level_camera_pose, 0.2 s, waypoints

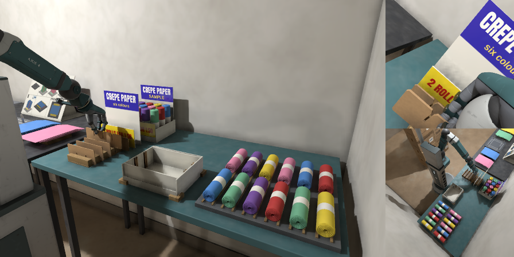R -415 353 1007, -3 100 5, 46 -3 88, 0, tips 15 39 123, 20 52 125, 5 53 125. Base. Camera 432, 0 32 95, 100 0 0
R396588502497600505546497588000t500500500i500500500m500500500 B500500500

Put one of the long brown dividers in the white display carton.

R396583502497600505546497589000t502515494i499489495m499496498 B499500500
